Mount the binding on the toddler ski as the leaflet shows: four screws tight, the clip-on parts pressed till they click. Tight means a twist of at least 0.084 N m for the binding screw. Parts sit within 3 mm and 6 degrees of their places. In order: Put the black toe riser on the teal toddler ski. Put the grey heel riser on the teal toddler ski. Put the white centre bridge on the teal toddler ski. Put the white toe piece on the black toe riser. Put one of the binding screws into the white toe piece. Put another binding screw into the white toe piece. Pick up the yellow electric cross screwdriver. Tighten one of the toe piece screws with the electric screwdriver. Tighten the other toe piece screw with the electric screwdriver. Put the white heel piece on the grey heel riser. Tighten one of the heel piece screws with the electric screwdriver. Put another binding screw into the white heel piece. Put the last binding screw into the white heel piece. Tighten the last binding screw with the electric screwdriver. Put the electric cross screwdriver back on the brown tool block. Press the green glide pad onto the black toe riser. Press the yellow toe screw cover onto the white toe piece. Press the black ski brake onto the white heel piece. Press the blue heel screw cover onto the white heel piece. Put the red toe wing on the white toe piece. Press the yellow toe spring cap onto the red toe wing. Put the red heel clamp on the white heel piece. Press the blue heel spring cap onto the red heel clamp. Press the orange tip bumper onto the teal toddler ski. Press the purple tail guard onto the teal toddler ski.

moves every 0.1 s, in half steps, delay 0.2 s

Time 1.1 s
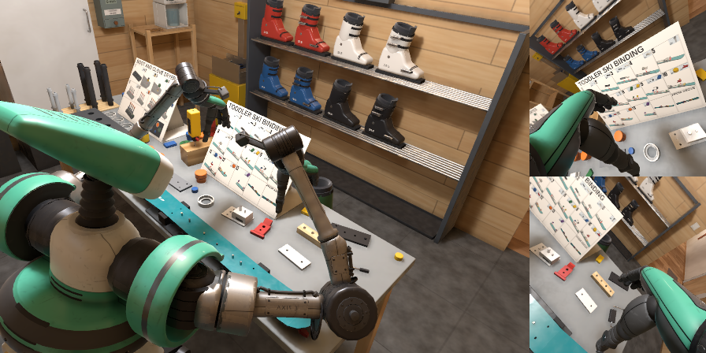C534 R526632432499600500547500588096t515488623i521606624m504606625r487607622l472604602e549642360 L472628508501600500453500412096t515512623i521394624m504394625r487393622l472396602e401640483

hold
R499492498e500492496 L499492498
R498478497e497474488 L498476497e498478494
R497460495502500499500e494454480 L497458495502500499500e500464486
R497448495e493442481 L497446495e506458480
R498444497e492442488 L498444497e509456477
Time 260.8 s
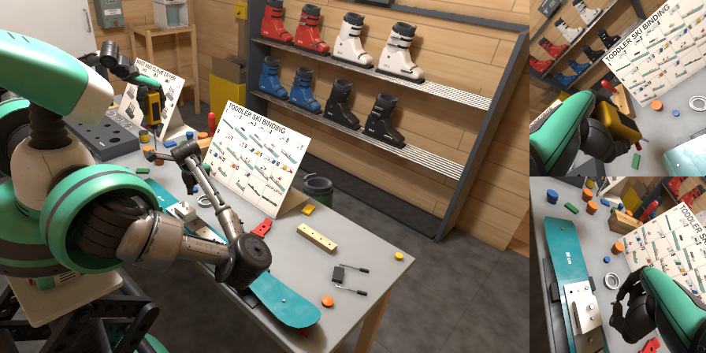C534 R455670482501600495502505600000t517538606i519558607m506545564r490542558l478541552e500649394 L416626535500600500429500429036t515479624i521428625m504428625r488437621l472432609e319605512

R452516502500492500500t500504498
R459528502500494500500
R466538503500494500500
R478544500
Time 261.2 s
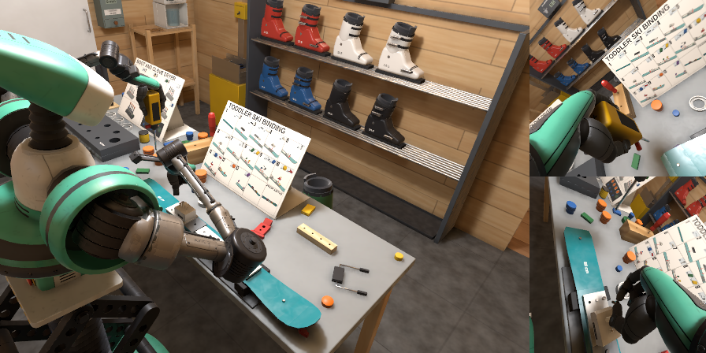C534 R444672483501600495496505600000t517538607i519557607m506545564r490542558l478541552e497650399 L416626535500600500429500429036t515479624i521428625m504428625r488437621l472432609e319605512

R487546499
R496538500
R500526500
R500514500
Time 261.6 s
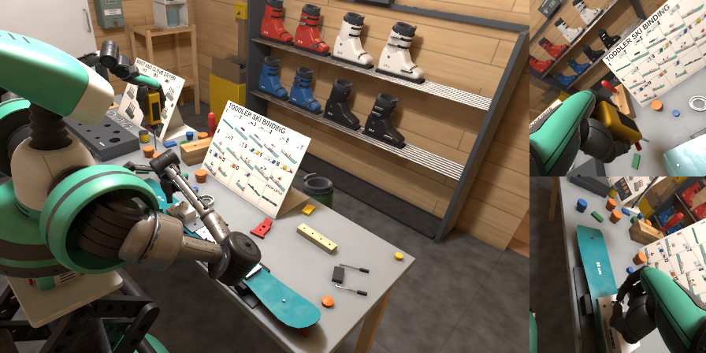C534 R438681483501600495493505600000t517538607i519557607m506545564r490542558l478541552e494654399 L416626535500600500429500429036t515479624i521428625m504428625r488437621l472432609e319605512

Rt501505497i500498499
hold
hold
R502498499496500500500
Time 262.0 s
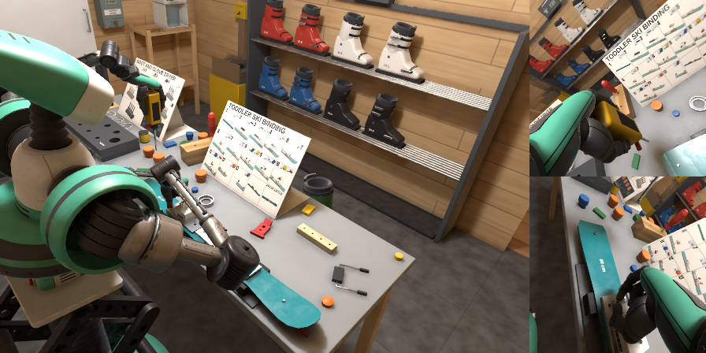C534 R438685484501600495493505600000t517538607i519557607m506545564r490542558l478541552e494655398 L416626535500600500429500429036t515479624i521428625m504428625r488437621l472432609e319605512

R500498500491500501500
R500500500487502501500t501503498i500498500m500499501
R499500503484502501500t501502498i500499500m500499502r500500501l500500501
R499500503478504500500t501502499m500499503r500499502l500499502
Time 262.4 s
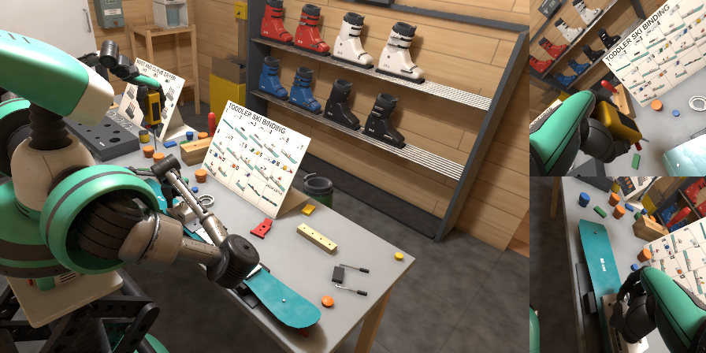C534 R438685483500600492494508599000t517539606i518558607m506545564r490542558l478541552e493655399 L416626535500600500429500429036t515479624i521428625m504428625r488437621l472432609e319605512

R499500503474504500500
R499502503475504502500
R499502503479504501500
R501500502483502499500
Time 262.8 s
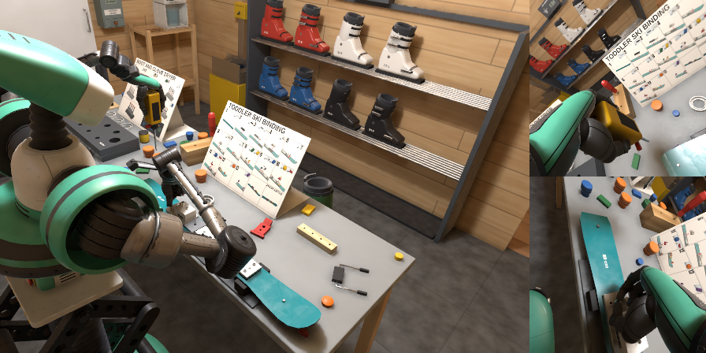C534 R438685483500597477496523597000t518539606i518558608m506544567r490541559l478540554e491654406 L416626535500600500429500429036t515479624i521428625m504428625r488437621l472432609e319605512

R501498502486502500500 Lt504464487i500523492r499500500
hold
hold
Lt503464487i499522493r501501500
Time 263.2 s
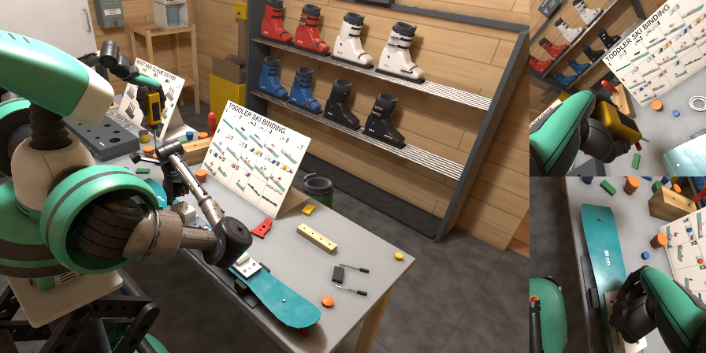C534 R438685483499593464498536593000t518539606i518558608m506544567r490541560l478540554e489652411 L416626535500600500429500429036t515479624i521428625m504428625r488437621l472432609e319605512

hold
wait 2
R499500498503500501500
R499500498506500501500
R501500497510500501500
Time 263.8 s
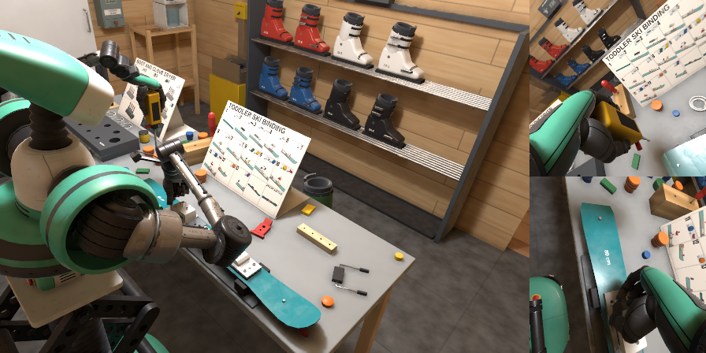C534 R438685483499593464498536593000t518539606i518558608m506544567r490541560l478540554e489652411 L416626535500600500429500429036t515479624i522428625m505428625r488438621l472432609e319605512

R501498497513500501500
R501498497514500503500
R502498499515500502500
R501500497515500502500
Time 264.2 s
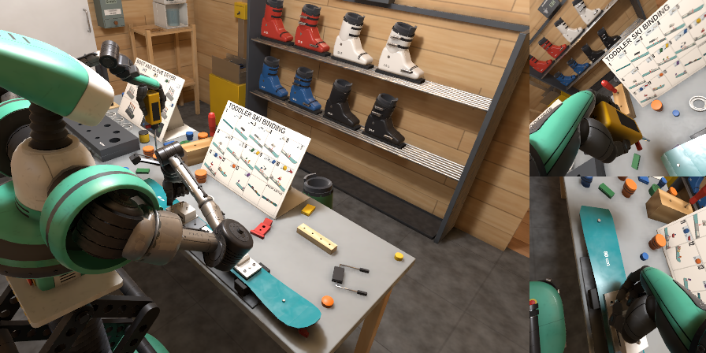C534 R438685483498595469498530595000t518539606i518558608m506544567r490541560l478540554e490653409 L416626535500600500429500429036t515479624i522428625m505428625r488438621l472432609e319605512

R501500497515500502500 Lt504464487r499500500
R501500497515500502500
R498498497514500500500
R500500496510500501500
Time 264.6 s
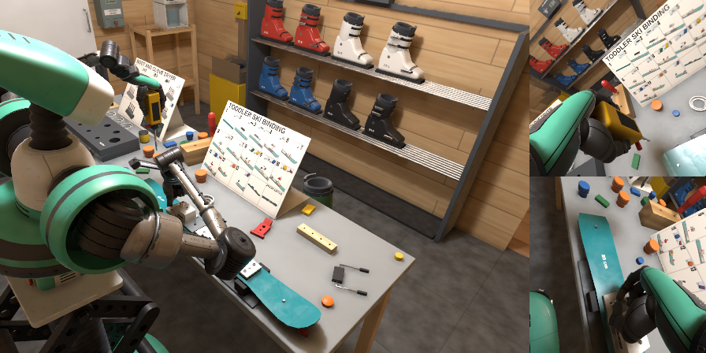C534 R438685484496598480497520598000t518539606i518558608m506544567r490541560l478540554e492655403 L416626535500600500429500429036t515479624i522428625m505428625r488438621l472432609e319605512

R499500498508500502500
hold
hold
hold
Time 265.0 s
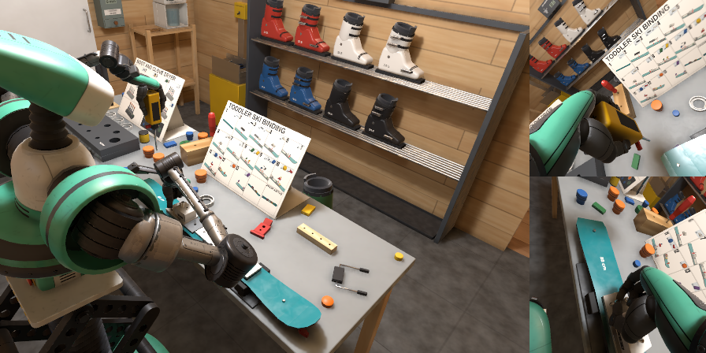C534 R438686484495599488497511599000t518539606i518558608m506544567r490541560l478540554e493656399 L416626535500600500429500429036t515479624i522428625m505428625r487438621l472432609e319605512

R502500499503500498500
R502500499506500498500
R502500499506500498500
hold
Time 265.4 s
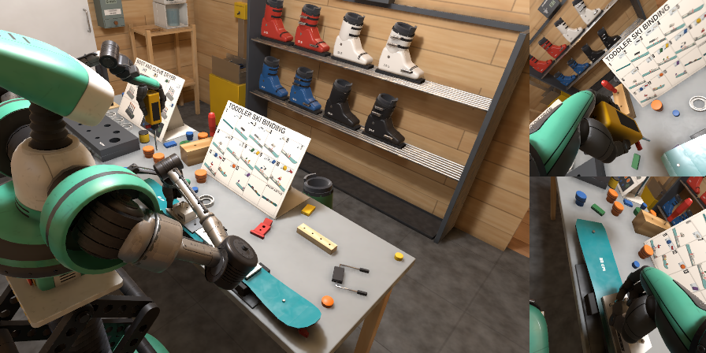C534 R438686484496599491497509600000t518539606i518558608m506544567r490541560l478540554e493656399 L416626535500600500429500429036t515479624i522428625m505428625r487438621l472432609e319605512

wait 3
R499500498
R499502498t499501499i500498499m500500501r500500501l501500501
Lt505464487r501499500
R500504500
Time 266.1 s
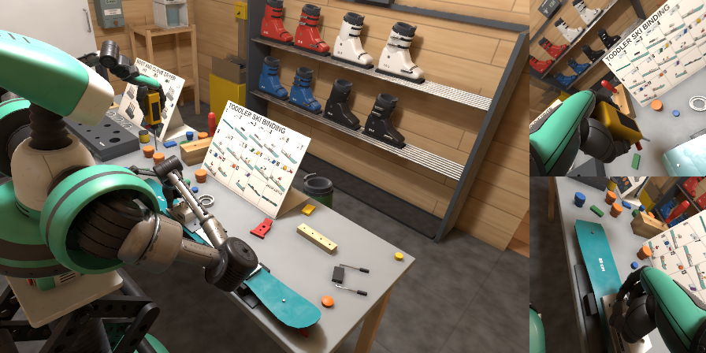C534 R439686484496600493497507600000t518539606i518558608m506544567r490541560l478540554e493657398 L416626535500600500429500429036t515479624i522428625m505428625r487438621l472432609e319605512

R500504500
R500504500 Lr500501500
R500504500
R500506500
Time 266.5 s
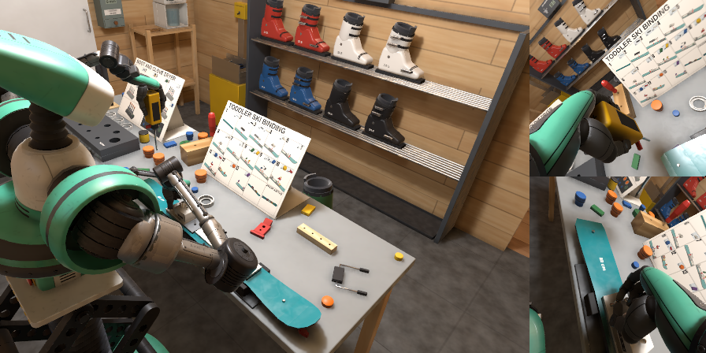C534 R438687484496600493497507600000t517539606i518558608m506544568r490541561l479540555e493657397 L416626535500600500429500429036t516479625i522428625m505428625r488437621l472432609e319605512

R499506498 Lr500499500
R499506498
R499504498
R500506500 Lr500501500
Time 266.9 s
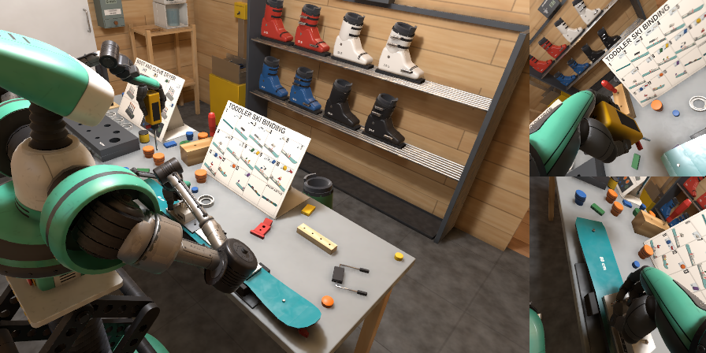C534 R438688484496600493497507600000t517539606i518558608m506544568r490541561l479540555e492657397 L416626535500600500429500429036t516479625i522428625m505428625r488438621l472432609e319605512

R500506500e503494498
R502506499
R502504499t501502499 Lr500499500
R500506500
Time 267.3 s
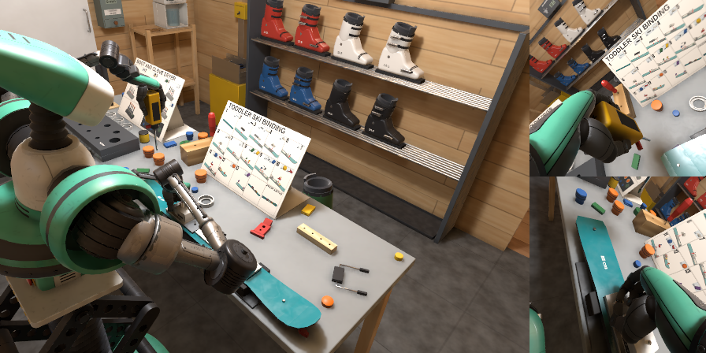C534 R438689484496600493497507600000t517539606i518558608m506544568r490541561l479540555e493657397 L416626535500600500429500429036t516479625i522428625m505428625r488438621l472432609e319605512

R500504500
R500498500 Lr500501500
hold
hold
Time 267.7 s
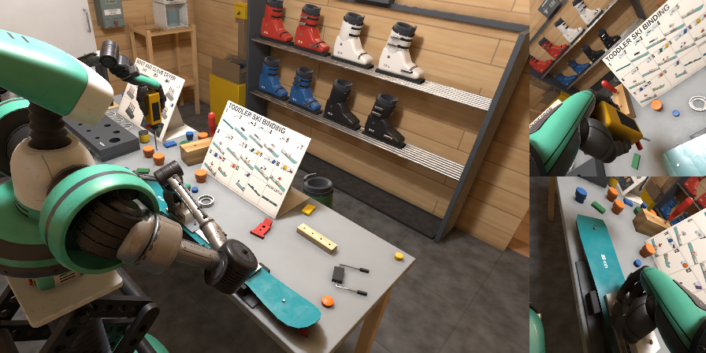C534 R439690484496600493497507600000t517539606i518558607m506544568r490541561l479540555e493657396 L416626535500600500429500429036t516479625i522428625m505428625r488437621l472432609e319605512

Rt500502499 Lr500499500
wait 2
R500498500 Lr500501500
R500494500t500501500i500499500
R500486500t500499500i500501500
R499478498t500498500i500502500 Lr500499500
R499478498t500493501i499505500m500500502r500500502l500500502
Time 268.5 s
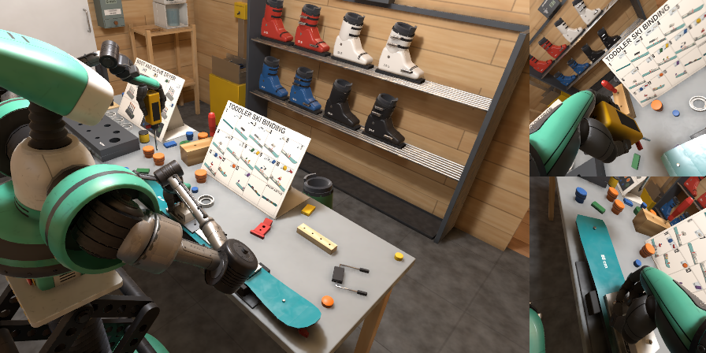C534 R439690484496600493497507600000t517538606i518557607m506544568r490541561l479540555e493657397 L416626535500600500429500429036t516479625i522428625m505428625r488438621l472432609e319605512

R500482500m500499503r500499503l500499502
R500488500t500495500m500500505r500499503l500499503 Lr500501500
Rm500499503r500499503
Rm500500502r500500502
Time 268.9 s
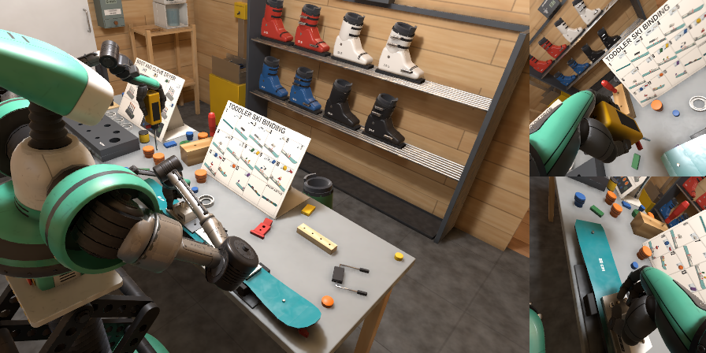C534 R439685484496600493497507600004t517533607i518562607m507543570r490541562l478540556e493656398 L416626535500600500429500429036t516479625i522428625m505428625r488437621l472432609e319605512

Rm500501502r500500502l501500502 Lr500499500
R501496497 L501496497
R502482496 L503488493500504500500
R510464494500502500500 L507480489500512500500
R532456480500510500500 L512488478500522500500r500501500
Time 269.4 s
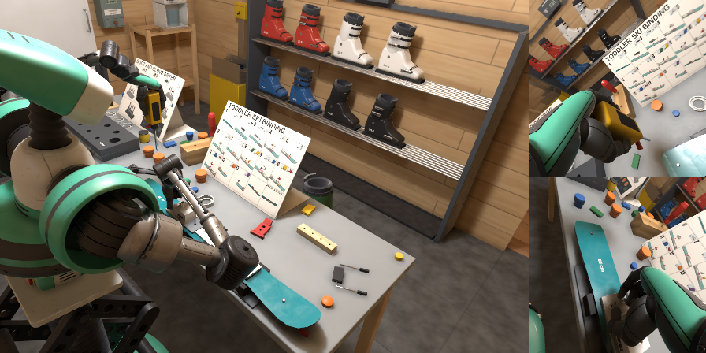C534 R439685484496600493497507600007t517531606i518563607m507544574r490540566l479539560e493655398 L416626535500600500429500429036t516479625i522428625m505428625r487437621l472432609e319605512

R556458462502516499500 L516502469500530500500
R574468448502520499500 L521510463500536500500
R585476444502524499500 L522512460501538497500
R588482441502524499500 L522514460499538498500r500499500
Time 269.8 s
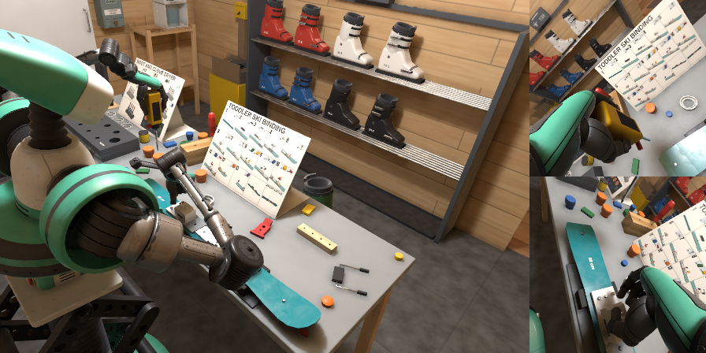C534 R445677480496600493504507600007t517531606i518563607m507544574r490540566l479539560e497653394 L419624531499600500420500440036t516479625i522428625m505428625r487438621l472432609e320605512

R588484441501524497500e529468411 L520514461499538498500
R588482441501524497500 L521512463500538500500
R588482441501524497500 L521512463500538500500
R588482441499524498500 L522512460499540498500r500501500
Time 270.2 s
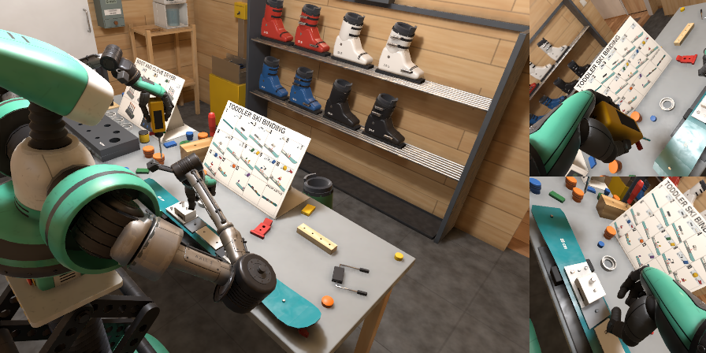C534 R463673468496600496521505598007t517531606i518563607m507544574r490540566l479539560e503648376 L423627523500600500406501465036t516479625i522428625m505428625r487437621l472432609e320605513

R588482441502524499500 L522514460499540498500
R587482443502524499500 L520514461499538498500
R587482443501524497500 L521512463499538498500r500499500
R587482443501524497500 L521512463500538500500
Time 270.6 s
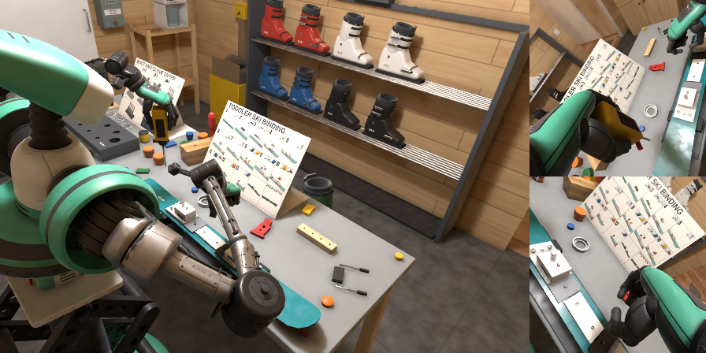C534 R482669456496600498538503593007t517531606i518563607m507544574r490540566l479539560e505639357 L428631515501600500400501493036t516479625i522428625m505428625r487438621l472432609e323605514

R588482441501524497500 L523514462500538500500
R588482441499524498500 L522514460497538499500r500501500e530494517
R587480443501524497500 L522512460497538499500e531490516
R582482446501524497500 L521512463500538500500
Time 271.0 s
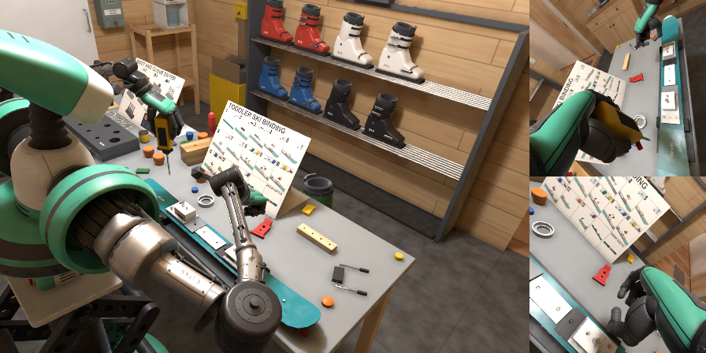C534 R500665444498600499553502585007t517531606i518563607m507544574r490540566l479539560e503625339 L432634507501600500402501521036t516479625i522428625m505428625r487437621l472432609e328605517

R573484451501522497500 L520514461500538500500t503464487r500499500
R557488464500516500500 L522514460499538498500
R539492475500510500500 L523512462499538498500
R520496487 L521512463500536500500r500501500
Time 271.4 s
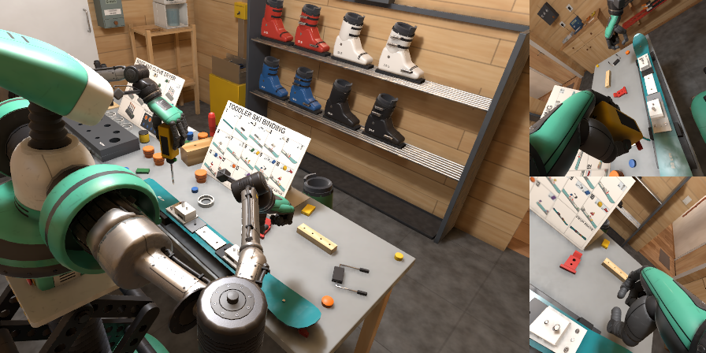C534 R518661433499600500567500574007t517531606i518563607m507544574r490540566l479539560e497610329 L437637499501600499412501547036t516479625i522428625m505428625r487438621l472432609e335604521

L519512467500532500500
L513520475500524500500
L506524487500514500500r500499500
L501516494
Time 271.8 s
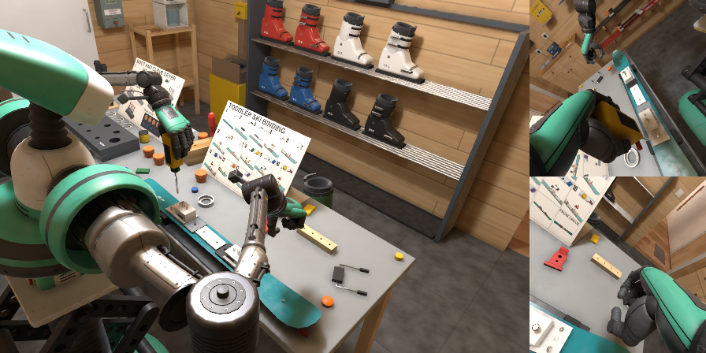C534 R523660429499600500570501571007t517531606i518563607m507544574r490540566l479539560e496606327 L442640491501600498427502568036t515479625i522428625m505428625r487438621l472432609e344604524

hold
Lr500501500
hold
L500498500
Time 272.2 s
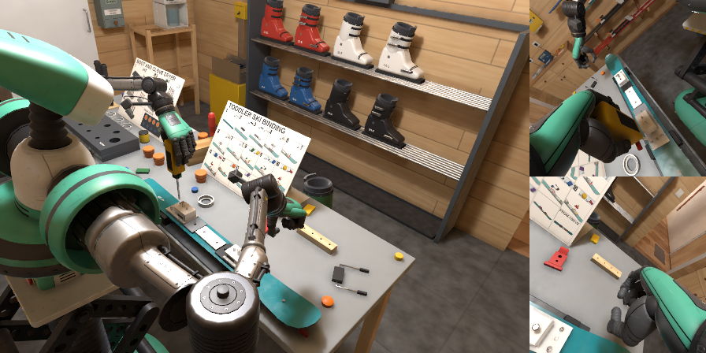C534 R523660429499600500570500571007t517531606i518563607m507544574r490540566l479539560e496606327 L442644490501600498431502573036t515479625i522428625m505428625r487437621l472432609e347605525

L500506500r500499500
L501514497502500499500
L501514497
L499510498r500501500
hold
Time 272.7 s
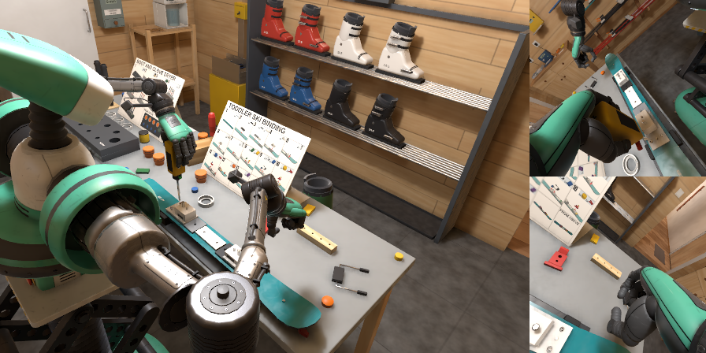C534 R523661429499600500570500571007t517531606i518563607m507544574r490540566l479539560e496606327 L443646490501600499431502573036t515479625i522428625m505428625r487437621l472432609e347606525

L500498500
Lr500499500
hold
L500498500
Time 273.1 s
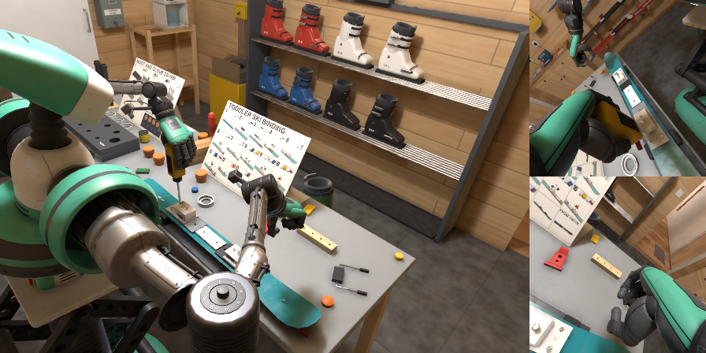C534 R523660429499600500570500571007t517531606i518563607m507544574r490540566l479539560e496606327 L443647489501600499431502573036t515479625i522428625m505428625r487438621l472432609e346607525

L500504500t504464487r500501500
L500510500
L499512498
L499514498r500499500
R500500500500502500500
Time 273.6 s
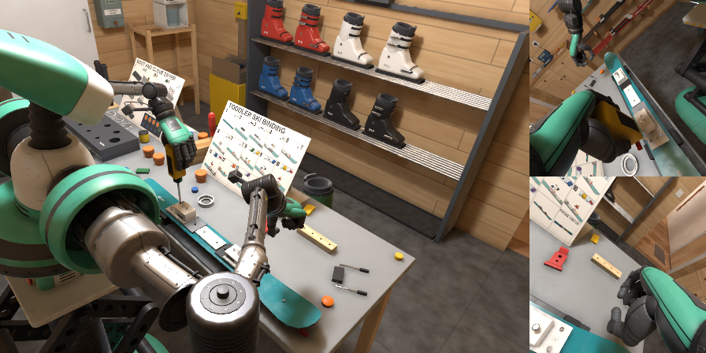C534 R523660429499600500570500571007t517531606i518563607m507544574r490540566l479539560e496606327 L443648489501600499431502573036t515479625i522428625m505428625r487438621l472432609e347607525

L498514501498502501500
Lr500501500
hold
hold
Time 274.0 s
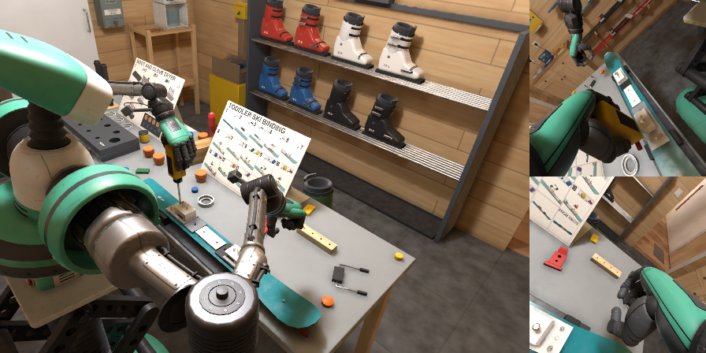C534 R523660429500600500571500571007t517531606i518563607m507544574r490540566l479539560e496606327 L443648489502600499431502573036t516479624i522428625m505428625r487437621l472432609e347607525

Lr500499500
L500514500501502502500
hold
Lr501501500
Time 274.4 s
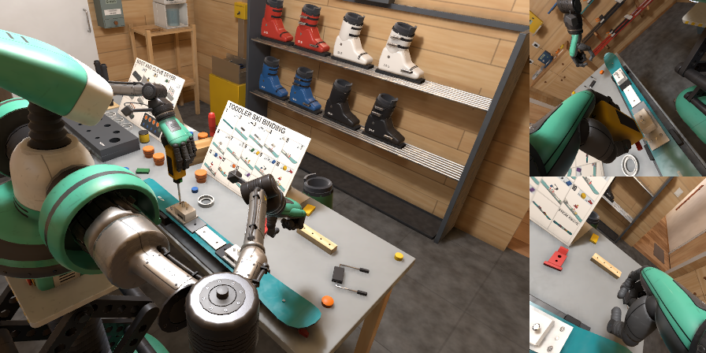C534 R523660429499600500571500571007t517531606i518563607m507544574r490540566l479539560e496606327 L443648489502600499432502573036t516479624i522428625m505428625r487438621l472432609e347607525

hold
hold
L498514501
Lr500499500
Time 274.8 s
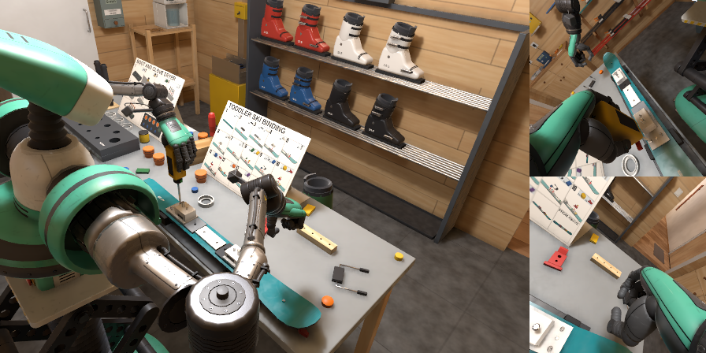C534 R523660429499600500571500571007t517531606i518563607m507544574r490540566l479539560e496606327 L443649489502600499432501574036t516479624i522428625m505428625r488437621l472432609e347607525

hold
L498512501498502501500
Lr500502500
L497514499
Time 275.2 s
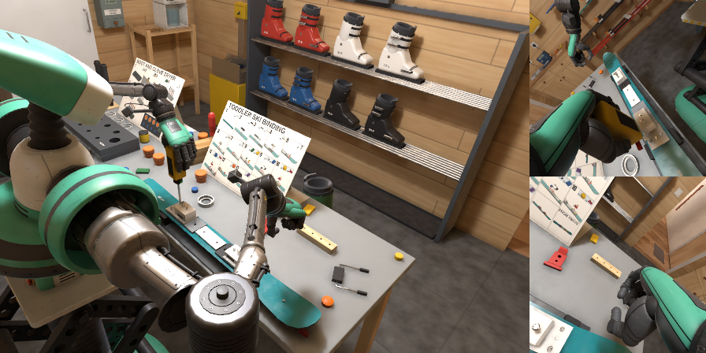C534 R523660429500600500571500571007t517531606i518563607m507544574r490540566l479539560e496606327 L443649489502600499432501574036t516479624i522428625m505428625r488437621l472432609e347607525

hold
Lr500497500
L498514501
hold
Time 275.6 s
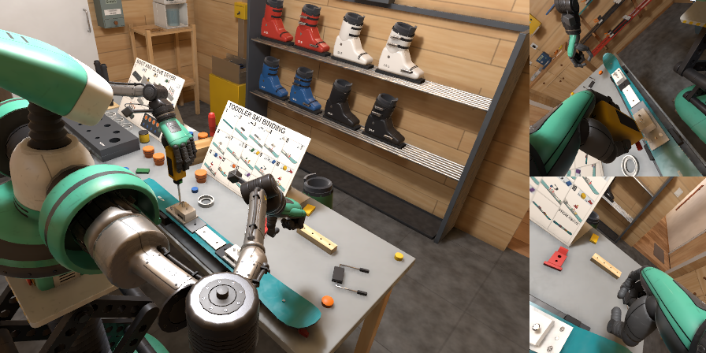C534 R523660429500600500571500571007t517531606i518563607m507544574r490540566l479539560e496606327 L443649489502600499433502574036t516479624i522428625m505428625r488438621l472432609e347607525

Lr500504499
L498514501
hold
Lr500498501
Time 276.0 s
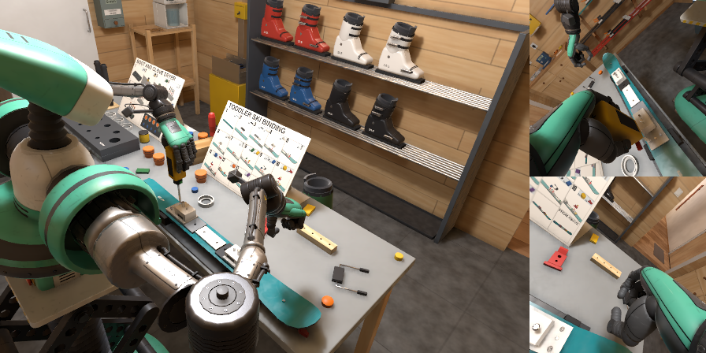C534 R523660429500600500571500571007t517531606i518563607m507544574r490540566l479539560e496606327 L443649489502600499433502574036t516479624i522428625m505428625r488436621l472432609e347608525

L498514501498502501500i498523493r500496501
hold
Lr500499500
L499514498501502502500t499464487m501510497r500502499
